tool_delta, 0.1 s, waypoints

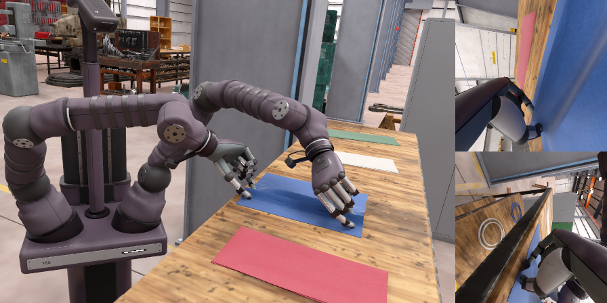R 81 362 791, 65 69 -31, 43 0 90, 10, tips 14 22 140, 15 58 141, 7 36 71, -9 33 64, -22 33 57. L 293 362 681, 63 71 -31, 44 0 90, 10, tips 15 -23 140, 15 -60 141, 7 -36 72, -9 -34 64, -22 -33 57. Camera 1575, 2 32 95, 100 -7 0

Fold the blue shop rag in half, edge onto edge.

R500497500500500500530t500478499i499525500m500499504r500500503l500500504 L500498500500499500528t501523499i500483500m500501506r501502505l500500503
